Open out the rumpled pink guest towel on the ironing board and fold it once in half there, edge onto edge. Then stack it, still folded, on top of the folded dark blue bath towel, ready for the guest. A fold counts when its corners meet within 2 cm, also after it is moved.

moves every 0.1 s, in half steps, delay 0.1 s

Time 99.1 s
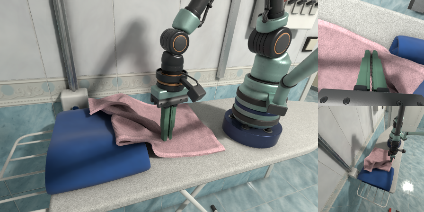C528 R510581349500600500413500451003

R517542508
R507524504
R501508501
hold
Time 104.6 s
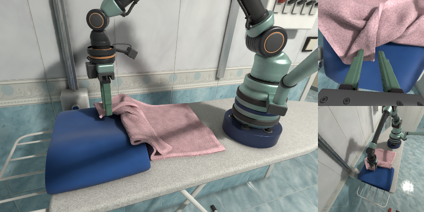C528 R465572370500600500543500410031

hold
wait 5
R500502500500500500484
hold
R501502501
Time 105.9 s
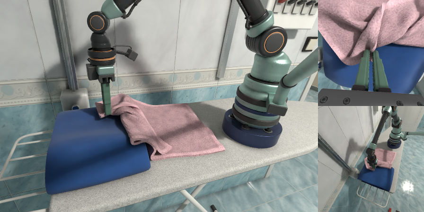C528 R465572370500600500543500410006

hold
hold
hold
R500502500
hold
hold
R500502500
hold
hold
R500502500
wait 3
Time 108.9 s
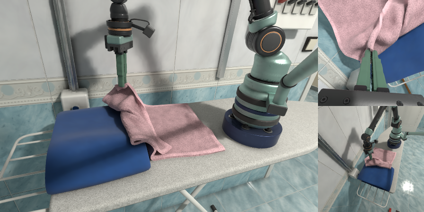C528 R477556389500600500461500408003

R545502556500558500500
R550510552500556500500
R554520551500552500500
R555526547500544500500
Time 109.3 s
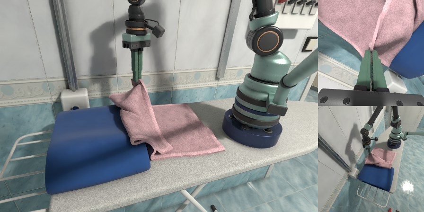C528 R487558401500600500427500432002

R557528542500538500500
R557532537499532499500
R558536532499526499500
R558540530500522500500
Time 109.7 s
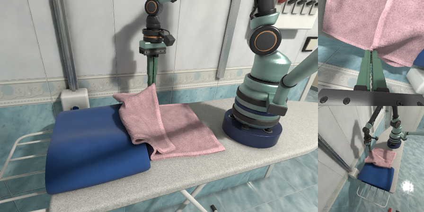C528 R500565410500600500412500452002

R559542528500520500500
R558542527500520500500
R558542524500518500500
R557542520500514500500
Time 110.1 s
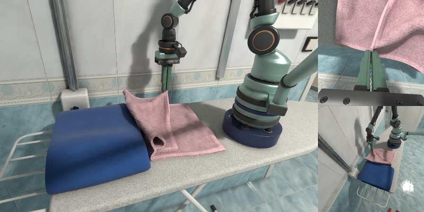C528 R512575416500600500406500465002

R558544518499512499500
R558544518499512499500
R557542517500510500500
R551534514
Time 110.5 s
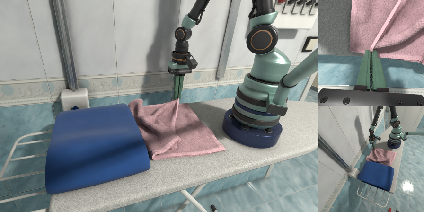C528 R525584420500600500404500473002

R541524510500504500500
R523514506
hold
R500500500
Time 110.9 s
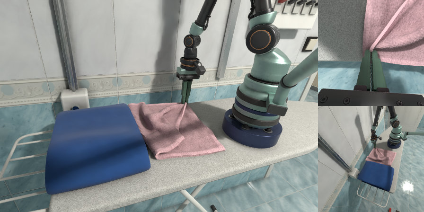C528 R531588422500600500403500475002

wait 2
R503504503
R506508506
R507510504
R507510504500500500516
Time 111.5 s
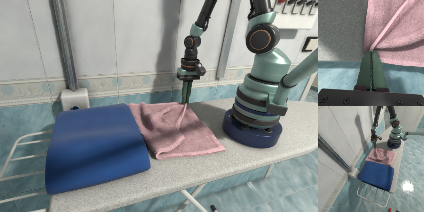C528 R532589422500600500403500475002

hold
hold
hold
hold
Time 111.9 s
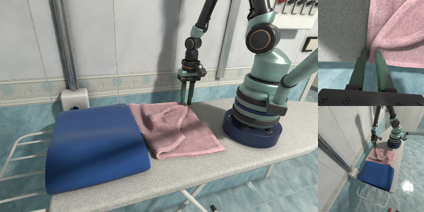C528 R532590423500600500403500475018

hold
R500476500
R500452497500498500504
R497442480497492497500
R494444458494482492511
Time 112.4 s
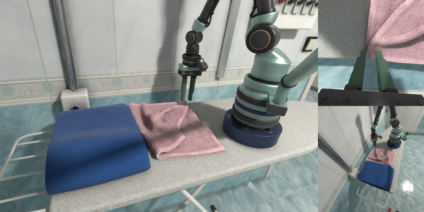C528 R532581421501600499404501472022

R490450425490466487500
R487458400490452484500
R486470390493446487500
R486486395497446492500
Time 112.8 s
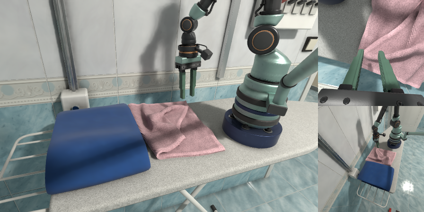C528 R529573404510599496415506448031

R483498404500452497500
R480506412501458504503
R477516412501466510500
R476522414500474511500
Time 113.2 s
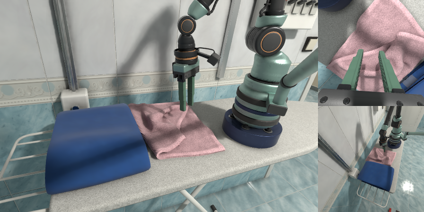C528 R525573378510599501440507421034

R476526425499480513500
R479526442499486513500
R486516469
R493506490
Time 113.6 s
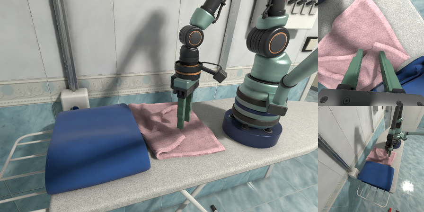C528 R521577365503600501448502414034

R499502499500500503500
hold
hold
R496508499501528501500
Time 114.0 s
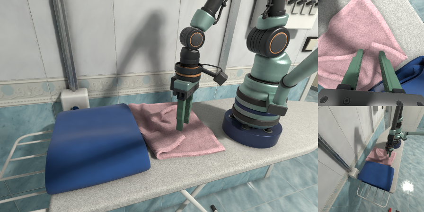C528 R521578364502600501448501414034

R496516496500554503503
R494522494500560503500
R494528494500556503500
R496530496500536503500
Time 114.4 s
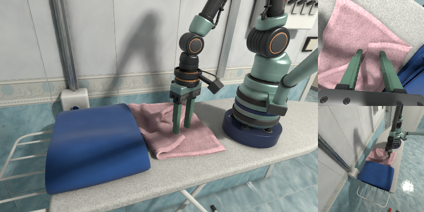C528 R520582363500600500418500442037

R499530499500516500500
R500528500500506500500
R500522500
R500512500
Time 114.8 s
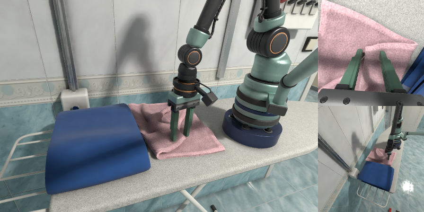C528 R520588363500600500414500449037

R500504500
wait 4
R500502500
hold
R500502500500500500481
hold
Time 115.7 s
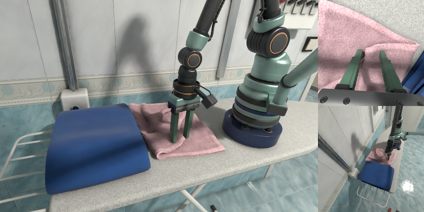C528 R520589363500600500414500449037

hold
R501500501501500499493
R503502500501500499491
R500502500500500500500
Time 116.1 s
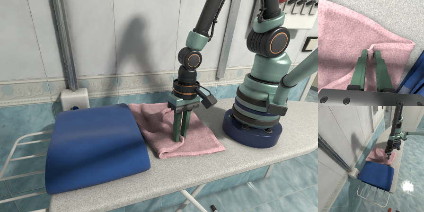C528 R519589363500600500414500449015

R500502500500500500508
hold
hold
R500500500
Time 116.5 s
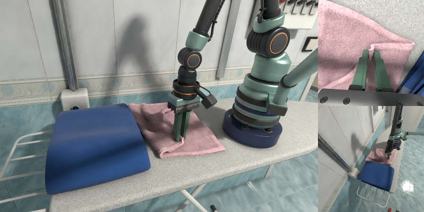C528 R520589363500600500414500449017

R500500500500500500491
R499502499500500500491
R499502499500500500491
R500502500500500500494
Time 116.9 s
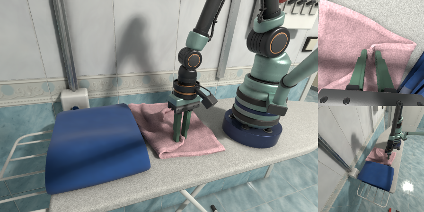C528 R519589363500600500414500449009

hold
hold
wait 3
R501500501
hold
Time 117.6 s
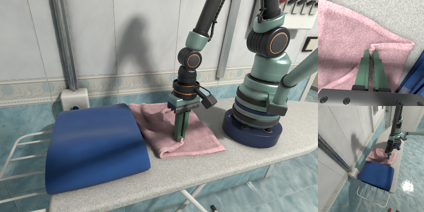C528 R519589363500600500414500449006

R501502501
hold
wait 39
R501486499
R499470496
